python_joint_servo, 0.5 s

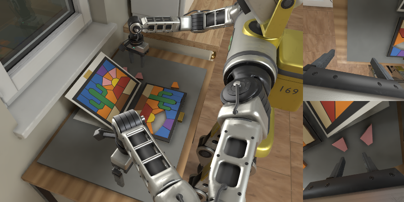R joints 48 31 -49 76 -128 95 133, 510 -227 66, 0 0 -100, 98 -20 0, 53. L joints 57 90 -68 132 -98 81 33, 296 341 170, 1 0 -100, -18 -98 0, 110. Torso joints 474. Base. Camera 132 637 839, 22 -63 -75, -94 -33 0
right.servo_j([0.844, 0.535, -0.863, 1.331, -2.231, 1.660, 2.316])
right.gripper.move(0.053)
left.servo_j([0.990, 1.563, -1.184, 2.299, -1.708, 1.422, 0.568])
left.gripper.move(0.110)
torso.move(0.474)
base.move(0.000, 0.000, 0.000)

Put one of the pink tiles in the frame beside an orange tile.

right.servo_j([0.982, 0.318, -0.907, 0.912, -2.279, 1.550, 2.220])
